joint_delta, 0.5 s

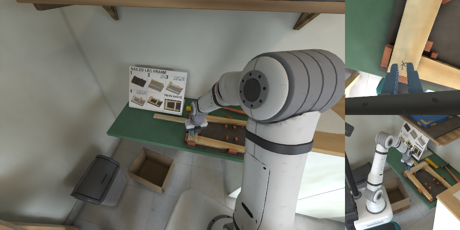R joints -39 24 120 0 31 0, 421 289 897, 6 5 -100, 62 -78 0, 14. Torso joints 477. Base. Head 29 47. Camera -7 189 1508, 60 33 -73, 49 -87 0

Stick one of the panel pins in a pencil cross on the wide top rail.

R499505500500495502500 B500500500 E501500
